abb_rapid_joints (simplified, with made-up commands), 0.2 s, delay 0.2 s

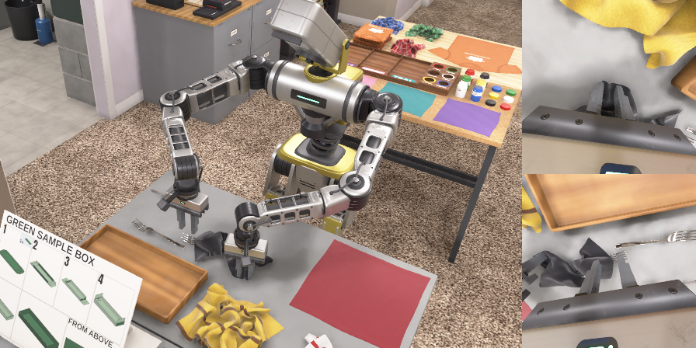R joints 80 27 -86 74 -98 87 -137, 530 -145 914, 0 0 -100, 8 -100 0, 30. L joints 71 10 -85 59 73 -82 67, 528 47 833, 0 0 -100, 30 -95 0, 20. Torso joints 431. Base. Camera 1433 566 1952, -71 -38 -59, -50 86 5
T_ROB_R: MoveAbsJ [80.2,27.2,-86.0,74.1,-98.1,87.4,-137.5], v10, fine, tool0;
T_ROB_R: g_MoveTo 30.2;
T_ROB_L: MoveAbsJ [70.7,9.7,-85.0,59.3,72.9,-81.6,67.4], v10, fine, tool0;
T_ROB_L: g_MoveTo 20.2;
Set_torso [431.3];
Set_base [0.0,0.0,0.0];

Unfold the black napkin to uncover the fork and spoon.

T_ROB_R: MoveAbsJ [80.2,27.1,-86.0,74.0,-98.1,87.5,-137.6], v10, fine, tool0;
T_ROB_L: MoveAbsJ [70.6,9.1,-85.1,58.1,73.1,-81.6,66.8], v30, fine, tool0;
T_ROB_L: g_MoveTo 14.4;
Set_base [-0.2,0.0,0.0];
